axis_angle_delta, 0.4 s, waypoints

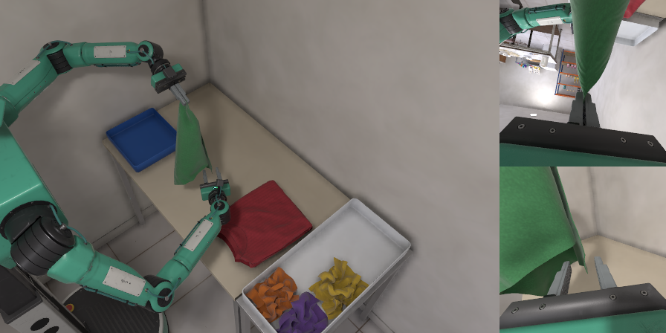R 680 -63 231, 43 90 -10, 90 -43 0, 40. L 648 -5 594, 1 -91 -41, 100 1 0, 2. Base. Camera 171 -929 1543, 39 48 -79, 77 -64 0

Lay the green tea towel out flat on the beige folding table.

right position: 0.6 1.3 -0.2; rotation: -0.82 0.19 -0.54 0.1
left position: 0.0 0.0 0.0; rotation: 0.27 0.03 -0.96 0.1; gripper: 0.0
base: 0.0 0.0 0.0
